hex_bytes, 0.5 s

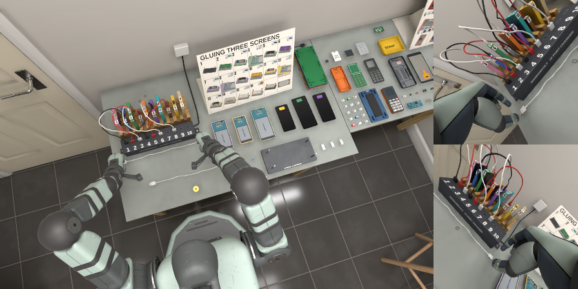R -42 1111 297, -13 99 -5, -36 0 93, 11, tips 12 22 104, 13 55 105, 5 37 62, -8 34 56. L -349 1142 225, -3 100 -1, 28 -1 -96, 9, tips 13 -24 104, 13 -54 105, 5 -37 62, -8 -34 55. Base. Camera 1253, 2 96 26, 100 -2 0

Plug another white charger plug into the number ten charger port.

819806803800800800DCC8008008008008008008008008008008008007E87FD809800800800E30800800800800800800800800800800800800800800800
